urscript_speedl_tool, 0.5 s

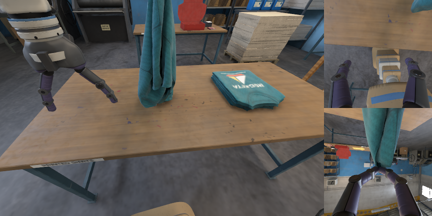R 6 -47 433, -33 34 88, -94 0 -35, 0, tips 0 -6 147, 0 8 148. L -202 202 236, 0 100 0, 98 0 22, 126, tips 0 75 146, 0 -74 147. Base. Head -13 43. Camera 454, 0 69 73, 100 0 0

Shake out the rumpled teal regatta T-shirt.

speedl(in_tool([-0.065, -0.002, -0.025, 0.00, 0.00, 0.00]), a=5) # right
rq_move(255) # right
set_thumb([0.000, 0.000, 0.000]) # right
set_index([0.000, 0.000, 0.000]) # right
speedl(in_tool([-0.002, 0.000, -0.067, 0.00, 0.00, 0.00]), a=5) # left
rq_move(0) # left
set_thumb([0.000, 0.000, 0.000]) # left
set_index([0.000, 0.000, 0.000]) # left
set_base([0.000, 0.000, 0.000])
set_head([0.00, 0.00])
